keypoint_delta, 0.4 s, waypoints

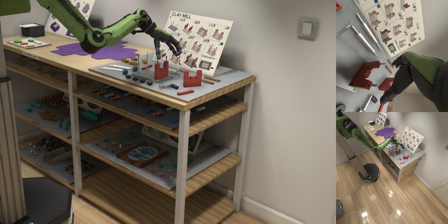R 17 509 1948, 35 84 -42, 75 1 66, 96, tips 15 -11 123, 21 105 125, 4 105 125, -12 105 122. Base. Camera 652, 1 38 92, 100 -3 0

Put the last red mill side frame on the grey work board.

R465499512526498500508495518t500500500i500500500m500500500r500500500 B500500500
